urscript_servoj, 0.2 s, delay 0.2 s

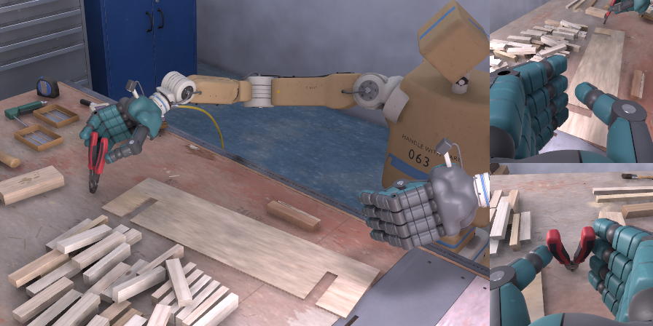R joints 34 75 80 -115 43 -82, 756 -631 117, 91 -10 -39, -11 -99 0, 54, tips 0 -41 180, 43 39 183, 14 39 183, -14 39 183, -43 39 183. L joints 65 42 96 87 -81 73, 676 106 233, 41 -82 -39, -89 -45 0, 9, tips 0 19 181, 43 -16 184, 14 -16 184, -14 -16 184, -43 -16 184. Torso joints 248. Camera 1590 529 886, -67 -55 -50, -65 76 3
servoj([0.5898, 1.3169, 1.3876, -2.0069, 0.7483, -1.4354]) # right
rq_move(167) # right
set_thumb([0.000, -0.041, 0.180]) # right
set_index([0.043, 0.039, 0.183]) # right
set_middle([0.014, 0.039, 0.183]) # right
set_ring([-0.014, 0.039, 0.183]) # right
set_little([-0.043, 0.039, 0.183]) # right
servoj([1.1266, 0.7377, 1.6716, 1.5145, -1.4206, 1.2696]) # left
rq_move(240) # left
set_thumb([0.000, 0.019, 0.181]) # left
set_index([0.043, -0.016, 0.184]) # left
set_middle([0.014, -0.016, 0.184]) # left
set_ring([-0.014, -0.016, 0.184]) # left
set_little([-0.043, -0.016, 0.184]) # left
set_torso([0.248])

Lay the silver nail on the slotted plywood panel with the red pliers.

servoj([0.4941, 1.4184, 1.4654, -1.9483, 0.7352, -1.3566]) # right
rq_move(191) # right
set_thumb([0.000, -0.020, 0.175]) # right
set_index([0.043, 0.030, 0.181]) # right
set_middle([0.014, 0.027, 0.180]) # right
set_ring([-0.014, 0.029, 0.181]) # right
set_little([-0.043, 0.030, 0.181]) # right
servoj([1.1266, 0.7375, 1.6710, 1.5134, -1.4209, 1.2694]) # left
set_thumb([0.000, 0.018, 0.180]) # left
set_index([0.043, -0.015, 0.184]) # left
set_middle([0.014, -0.015, 0.184]) # left
set_ring([-0.014, -0.015, 0.184]) # left
